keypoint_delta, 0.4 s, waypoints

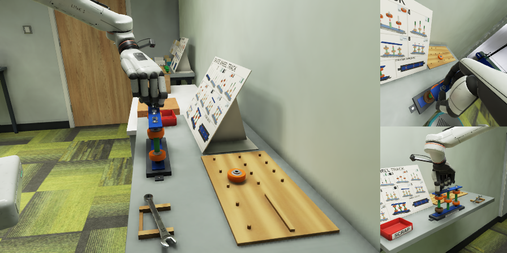R -129 249 847, 2 100 -5, 62 -5 -78, 9, tips 25 45 154, 25 89 156, 9 61 105, -14 57 94, -30 56 85. Base. Camera 1192, -1 35 94, 100 2 0

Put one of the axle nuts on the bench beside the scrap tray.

R501500500505499492494500506t500505500i501492500m500500500r500500500l500500500 B500500500
